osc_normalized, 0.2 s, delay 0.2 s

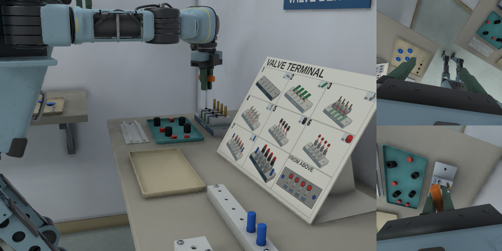R 640 -79 135, 0 0 -100, 97 23 0, 15. L 330 279 391, 0 0 -100, 0 -100 0, 110. Base. Camera -84 -1206 381, 48 83 -28, 87 -50 -1

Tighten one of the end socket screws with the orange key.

[-0.004, -0.019, 0.040, 0.000, 0.002, 0.341, 1.00, 0.000, 0.000, 0.000, 0.000, 0.000, 0.000, -1.00, 0.000, 0.000, 0.000]
